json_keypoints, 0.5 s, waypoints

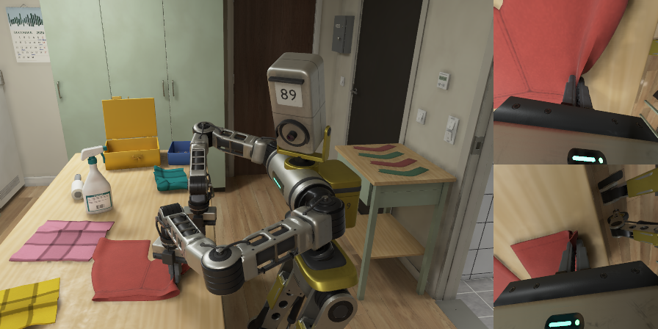R 342 -120 23, 0 0 -100, -98 21 0, 5. L 431 60 22, 0 0 -100, -90 43 0, 4. Base. Camera 415 982 746, -19 -91 -37, -98 20 1
{"right": {"points": [342.0, -120.3, 142.7, 354.2, -122.9, 22.7, 329.7, -117.6, 22.7]}, "left": {"points": [430.6, 59.4, 141.5, 420.3, 64.7, 21.5, 441.6, 54.5, 21.5]}, "base": [0.0, 0.0, 0.000]}

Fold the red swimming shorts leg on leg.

{"right": {"points": [318.6, -115.9, 148.3, 331.9, -118.9, 28.3, 305.4, -113.1, 28.3]}, "left": {"points": [408.3, 64.8, 144.9, 399.2, 69.5, 24.9, 417.6, 60.7, 24.9]}}
